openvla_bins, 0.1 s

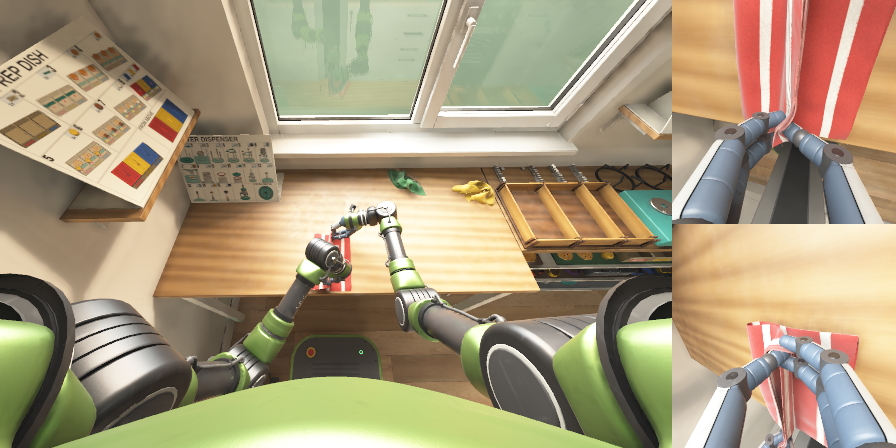R -2 43 927, -56 44 70, 83 30 48, 0, tips 0 -2 145, 12 3 147, -12 0 146. L -22 206 822, -24 51 83, 97 14 19, 0, tips 0 5 146, 12 -7 147, -12 -4 147. Base. Head 0 58. Camera 1640, 0 -53 -85

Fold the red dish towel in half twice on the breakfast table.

133 130 130 129 127 129 0 128 128 128 128 128 128 128 128 128 133 130 130 128 129 127 0 128 128 128 128 128 128 128 128 128 128 128 128 128 128
